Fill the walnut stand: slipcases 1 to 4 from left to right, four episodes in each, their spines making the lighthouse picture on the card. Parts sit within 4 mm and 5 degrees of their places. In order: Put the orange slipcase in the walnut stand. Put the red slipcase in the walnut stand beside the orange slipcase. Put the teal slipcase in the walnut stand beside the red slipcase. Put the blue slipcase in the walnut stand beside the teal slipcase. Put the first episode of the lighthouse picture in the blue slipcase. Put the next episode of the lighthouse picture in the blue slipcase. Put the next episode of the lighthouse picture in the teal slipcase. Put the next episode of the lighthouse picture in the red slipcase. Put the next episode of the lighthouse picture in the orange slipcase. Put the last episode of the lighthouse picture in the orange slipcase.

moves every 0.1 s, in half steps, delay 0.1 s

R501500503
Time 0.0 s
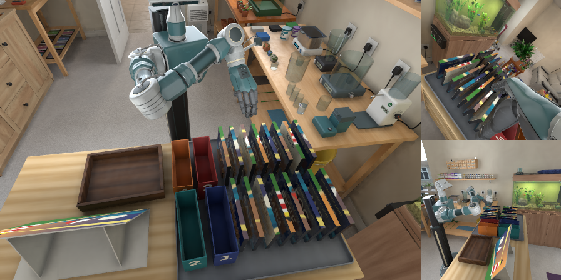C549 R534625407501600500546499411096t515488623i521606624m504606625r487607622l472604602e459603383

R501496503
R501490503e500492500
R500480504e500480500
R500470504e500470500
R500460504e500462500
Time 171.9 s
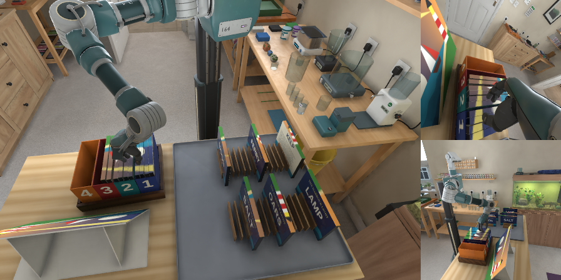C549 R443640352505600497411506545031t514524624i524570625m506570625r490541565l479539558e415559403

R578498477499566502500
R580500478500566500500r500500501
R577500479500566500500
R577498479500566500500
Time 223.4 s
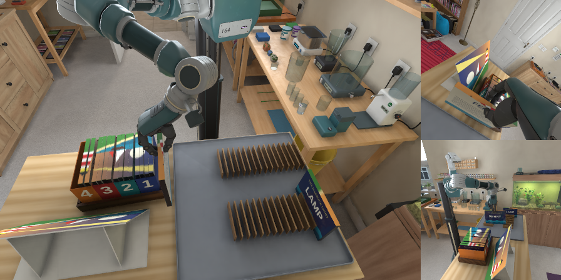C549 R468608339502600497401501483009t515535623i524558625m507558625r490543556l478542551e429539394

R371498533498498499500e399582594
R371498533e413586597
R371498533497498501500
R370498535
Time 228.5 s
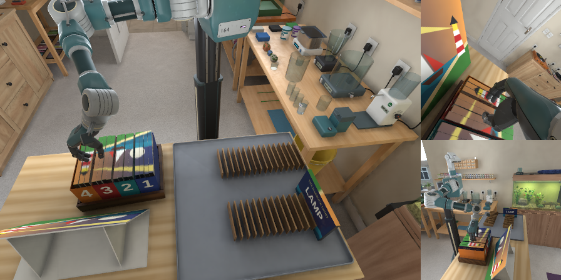C549 R414640355508600499400508498029t515525624i524569625m507569625r490541560l478540554e401564427

R617498486506560500500m500501500r500500502l500500502
R615498487506562500500r500500502e579480396
R615498487507562498500e582482405
R615498485504562500500r500500502l501500501
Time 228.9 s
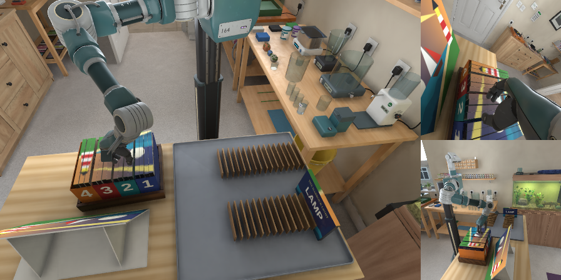C549 R437640351507600500408507538032t515523625i524570625m507570625r490541564l478540558e414560404

R615500487505562498500r500499501
R614500489503560497500
R615498487503560497500l500499501
R615498487503560497500
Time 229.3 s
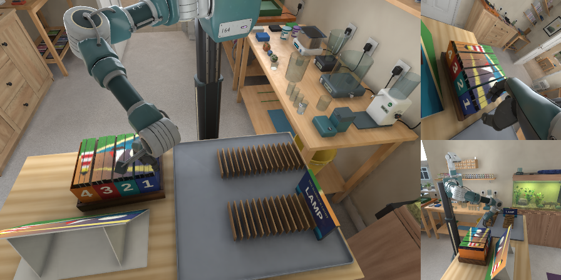C549 R460640348509600501432505573032t515523625i524570625m507570625r490540566l479540559e430560389

R613498486504562495500e567510460
R612500488502562494500
R613498486500562494500
R614500489500560494500
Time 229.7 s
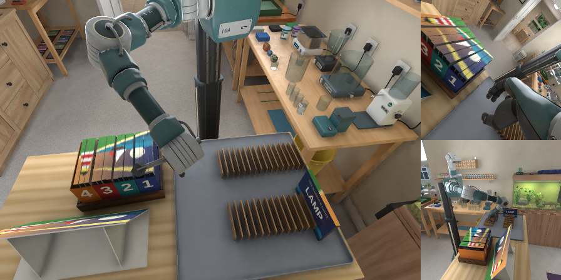C549 R483640344511599500468504595032t515523625i524570625m507570625r490540566l478539559e444562381

R612500488500560494500
R612500488500560494500
R615498487498562493500
R615500487498562495500
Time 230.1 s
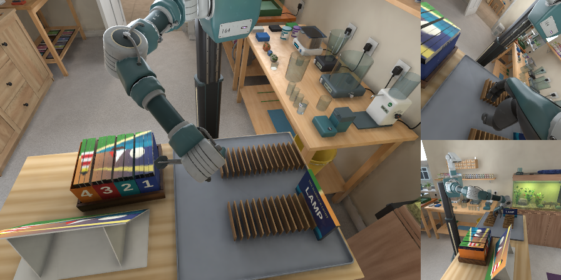C549 R506640341514599496509503600032t515523625i524570625m507570625r490540566l478539559e453565377

R614498489498562495500
R612498488496560494500
R614500489494560493500e533500492
R615500487494562493500
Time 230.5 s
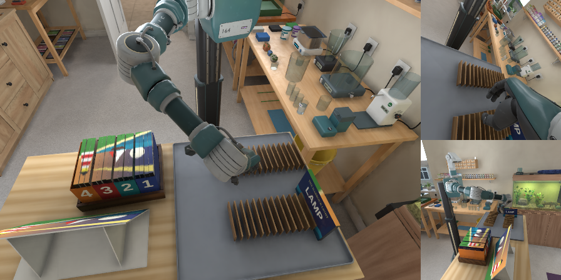C549 R529639338514599490549502587032t515523625i524570625m507570625r490540566l478539559e460567376

R615498487494562493500
R615498487494560493500
R615500487493560495500
R617500486493562495500
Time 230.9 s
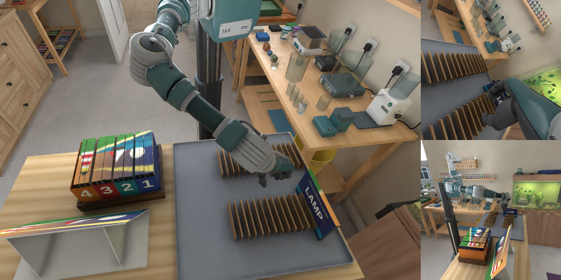C549 R551640335511598483581501559032t515523625i524570625m507570625r490540566l478539559e468566374

R622502485491560496500
R626508485493550497500
R626512485493538497500
R601522488494522498500
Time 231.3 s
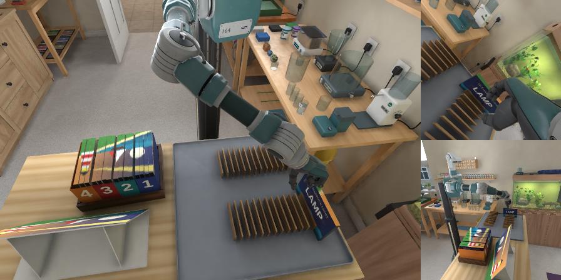C549 R575641331505597477597500523032t515523625i524570625m507570625r490540566l478539559e485563373

R568526492
R530520495496502499500
hold
hold
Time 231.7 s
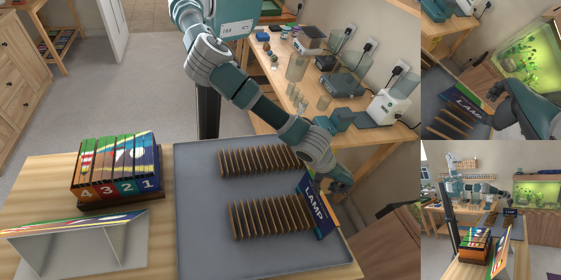C549 R591645329504597476599500513032t515523625i524570625m507570625r490540566l478539559e501568376

hold
hold
R501522503497500501500t500507500i500496501m500495501
R499542502t500512500i500490501m500489501
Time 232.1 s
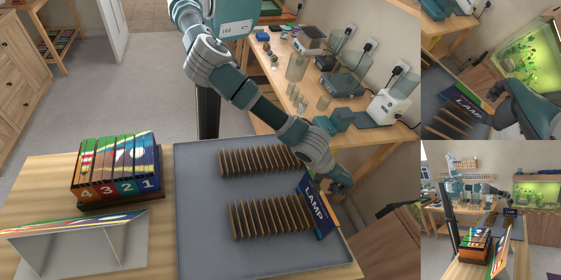C549 R590645329504597475599499513032t515523625i524570625m507570625r490540566l478539559e501568376

R499538504499500502500t500512500i500488500m500488500
Rt500504499i499497499m499497499
Rt501513496i499494498m499494497r500501498l501501499
Rt502518493i498492497m499492496r500500497l501500497
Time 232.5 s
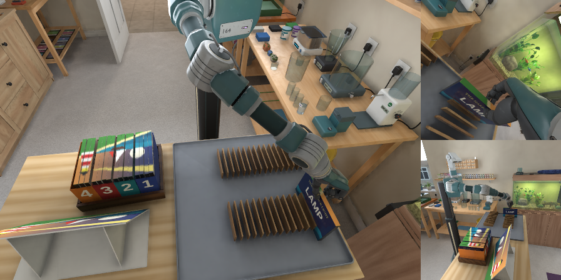C549 R590651328503597475599500513012t515533625i524561626m507561626r490540566l478539559e502572377

R500494504t502522491i498488496m500489495l501500497
R501486503t502524490i498487495m499488494r500500497l501500497
R501454503t502523491m499488495r500500497
R499418502t502522491l500500498
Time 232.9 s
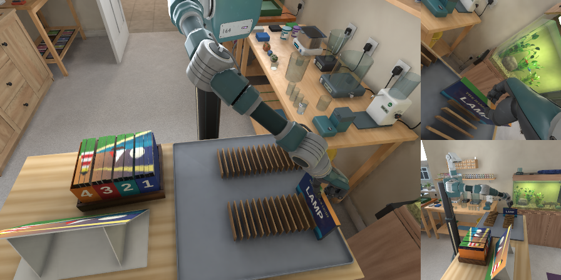C549 R590650329503597475599500513008t515537624i523560625m506560625r490540563l479539556e502571377

R499380502i498488496m500489495r500500497l500500498
R499364504t502521491i498489496l500500498
R494356504t502520492m500490495r500501497l500501498
R479364505t502519493m499490496l500501498
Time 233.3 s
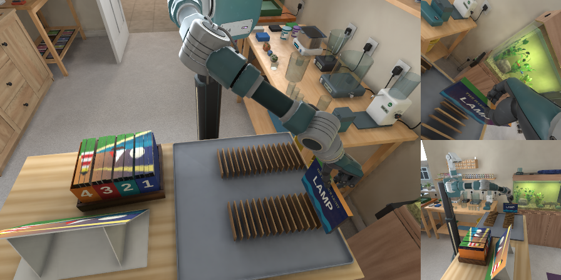C549 R590630329503597474599500513008t515536624i524560625m506560625r490540559l479539554e498557375

R438398510i498490497m499491496r500501498
R395440517t502518493r500501499l500501499
R363476521r500501499l500501499
R356492521t501517493i499490496r500501499
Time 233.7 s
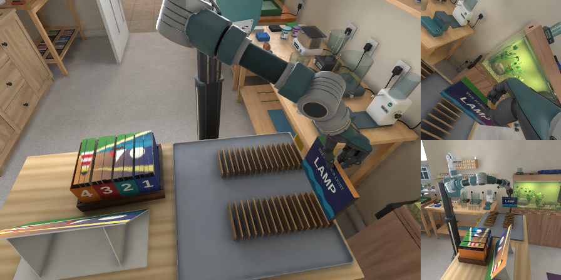C549 R579609330503597474599500513009t515536624i523560625m506560625r490541557l478541552e484542376

R358500524t501517494m500492496r500501499
R359502524499498502500e375492528
R359500524e373500538
R359500524e373520545
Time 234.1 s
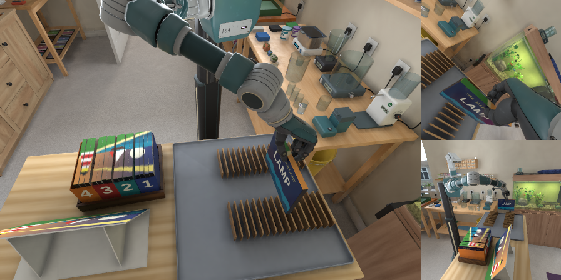C549 R550608334504596474599500514009t515536624i523559625m506560625r490542556l478541551e457537380

R358502524t502519493r499501500e370544552
R356502521499498502500
R356500521
R358500522
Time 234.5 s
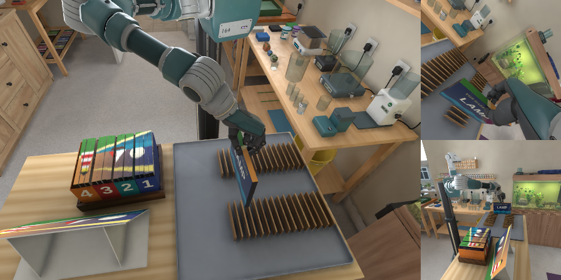C549 R522608339504596473599500514009t515536624i523559625m506560625r490543556l478541551e431543391

R358500522502498501500e405560583
R358500522
R356500521501498503500
R356500521499498502500
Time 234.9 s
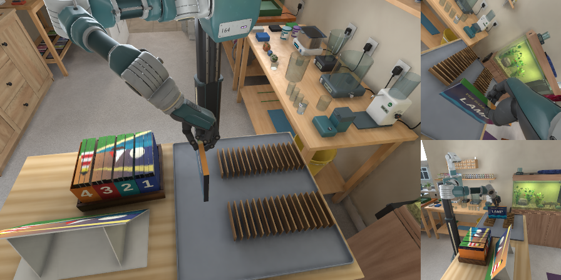C549 R493608343504596473599500515009t515536624i523559625m506560625r490543556l478541551e412554407

R356500521499498502500
R356500523
R356500523501498503500
R356500521499498502500e479538558
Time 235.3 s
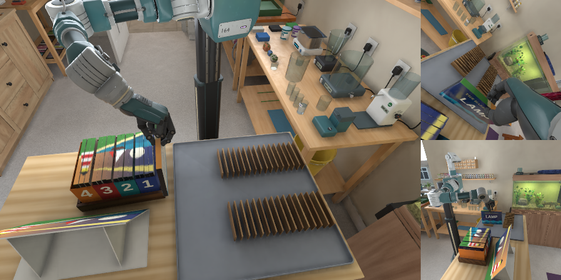C549 R465608347504596472599500517009t515536624i523559625m506560625r490543556l478541551e402564424

R356500521499498502500e485536548
R356500521e490530541
R354498522e494520532
R356498523499498502500e496512520
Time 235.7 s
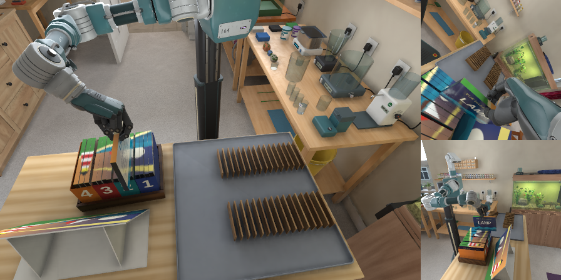C549 R436608351505596471598501518009t515536624i523559625m506560625r490543556l478541551e398571436

R356500523e499506508
R356500521e500494494
R357502519e504484480
R368506519501498503500e508478469
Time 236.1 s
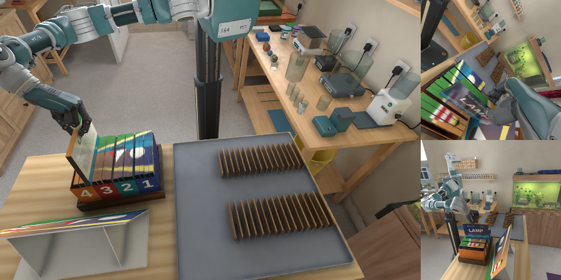C549 R407609355505595470598501519009t515536624i523559625m506560625r490543556l478541551e398573439

R410526516
R458542509
R489536506
R499514504
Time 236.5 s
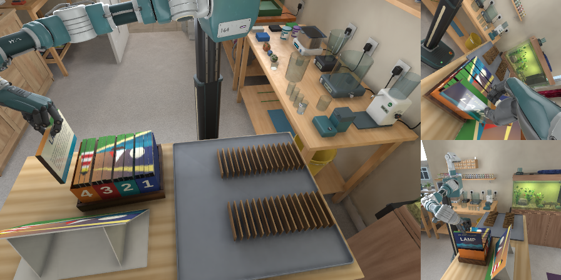C549 R388614357505595471598501520009t515536624i523559625m506560625r490543556l478541551e398571435

hold
hold
hold
R498508499503502499500
R494518498505502498500
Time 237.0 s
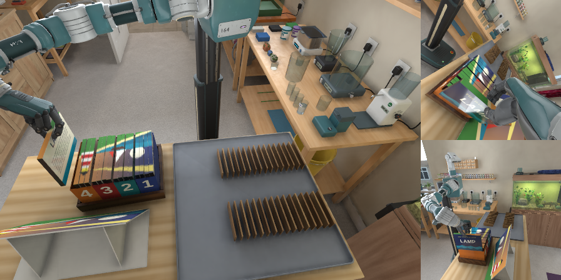C549 R388616357504596471598501519009t515536624i523559625m506560625r490543556l478541551e398570435

R494518498
R498510499503500499500
R514502503
R527498508
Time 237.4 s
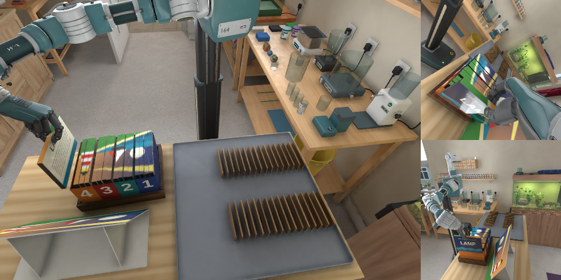C549 R386619356505596474598500519009t515536624i523559625m506560625r490543556l478541551e399568432

R536498512
R535498514
R523498511496500499500
R512498509494500498500
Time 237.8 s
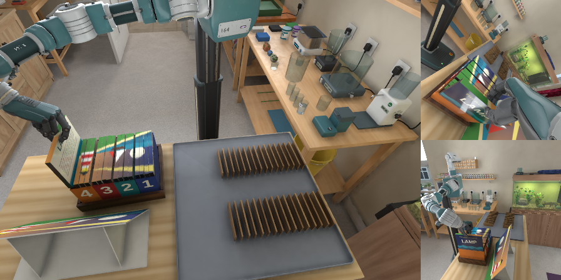C549 R392619357505596474598500519009t515536624i523559625m506560625r490543556l478541551e398570436

R506500511493500497500
R508502512493500497500
R506510513t501519493i498490496m500492497e500518511
R503520510e502512501
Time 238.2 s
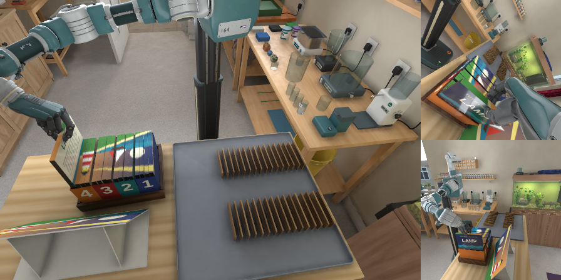C549 R393620359507595470598499519009t515536624i523559625m506560625r490543556l478541551e397573440

R499540502504500501500
R497556490508500501500
R496564488508500501500
R497560492506500500500
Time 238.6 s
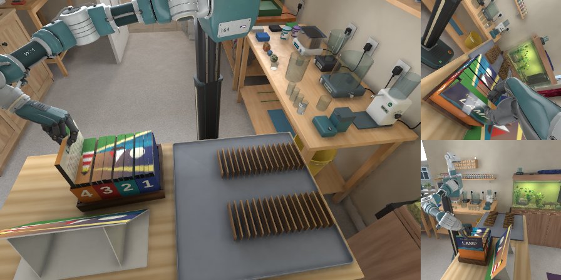C549 R393627359507596471598499518009t514536624i523559625m507560625r490543556l478541551e398573438

R500558500e510470459
R501554503e511466455
R502544505t502518493e512474459
R502526505499500497500
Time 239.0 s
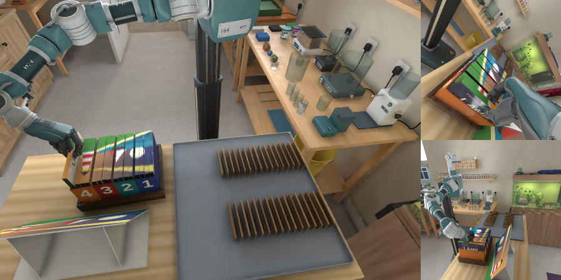C549 R392640357507596474598498518009t514536624i523559625m507560625r490543556l478541551e400568430

R504510506
hold
R504498506
hold
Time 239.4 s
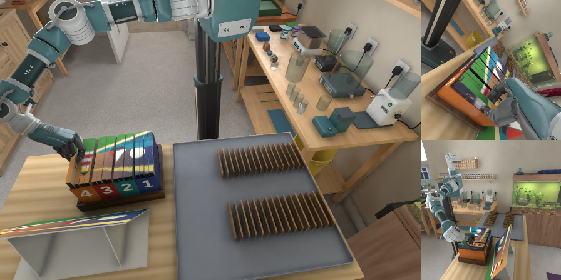C549 R392644357508596474598497518009t514536624i523560625m507560625r490543556l478541551e401566427

hold
hold
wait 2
R505494509
R507492509499500502500
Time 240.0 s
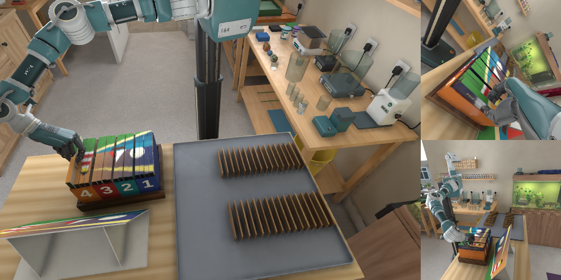C549 R392644357508596474598497518009t514536624i523560625m507560625r490543556l478541551e401566427

hold
hold
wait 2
R504498506t501511497i499493498m499495498
Rt500502500i500499500m500499500
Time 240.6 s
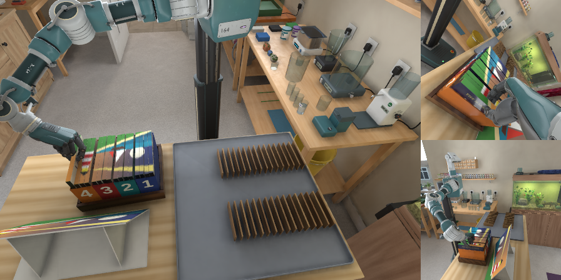C549 R392644357507596474598498518009t514536624i523559625m507560625r490543556l478541551e400567429

R504496506t500499500i500501500m500501500
R505488504t500499500i500502500m500502500
R505468504t500499499i500502499m500502499e497490501
R507444505t500498500i500503500m500503500e493490512
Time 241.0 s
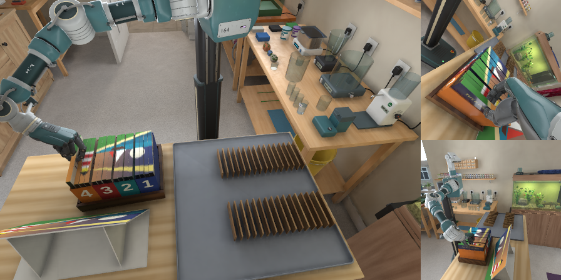C549 R392644357507596474598498518013t514534624i523561625m507562625r490543556l478541551e400567429

R509412510t500492500i500508500m500507500r500499502l500499501
R512386513501500498500t500486500i500513501m500512500r501497504l500499503
R523378524t501483500i501516501m500514500r500498506l501497504
R534390535i501510500r500499503l501499505
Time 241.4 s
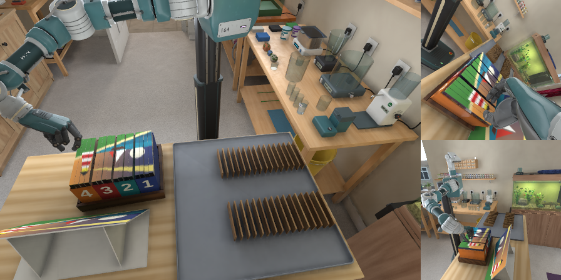C549 R393628358507596473598498518027t514527624i523569625m507569625r490541558l478541552e398566436

R541424544r500500502
R539458543r500500502l500500502e493514545
R525486529l500500502
Rr500500502
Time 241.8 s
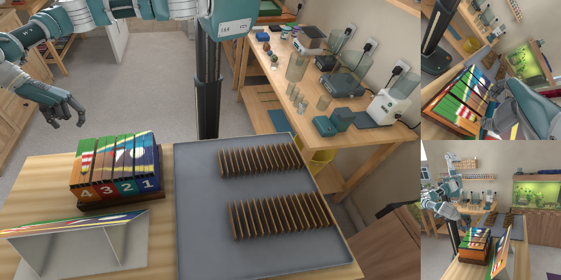C549 R400611366507596474598498518049t515515624i524579625m507579625r490540562l479539557e396568448

Rr500500502l501500502
Rr500500502
Rr500500502
hold
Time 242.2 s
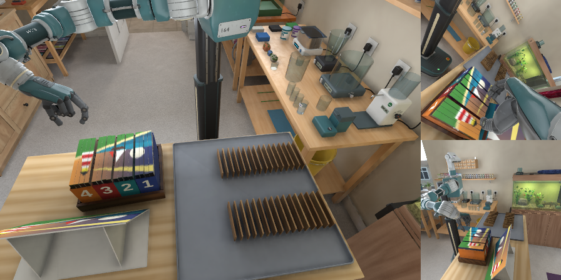C549 R401611367508596474598497518050t515514624i524579625m507579625r490540565l479539559e396569449

hold
R503500499
hold
R503502499
R502500501
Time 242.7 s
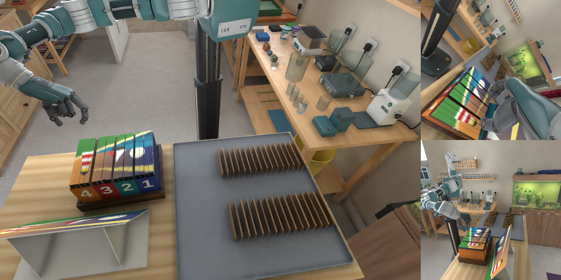C549 R401611367508596474598497518050t515514624i524579625m507579625r490540566l479539559e396569448

hold
hold
hold
hold
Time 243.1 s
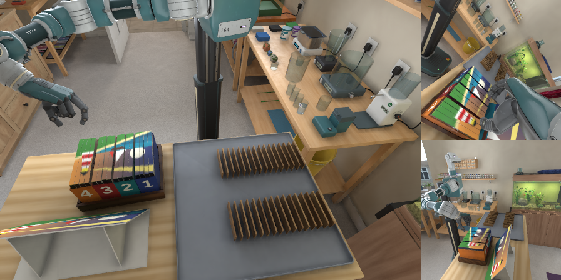C549 R401611367508596474598497518050t515514624i524579625m507579625r490540566l479539559e396569448

hold
hold
hold
hold
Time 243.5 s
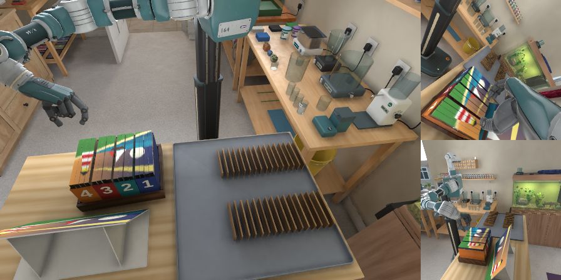C549 R401611367508596474598497518050t515514624i524579625m507579625r490540566l479539559e396569448

done
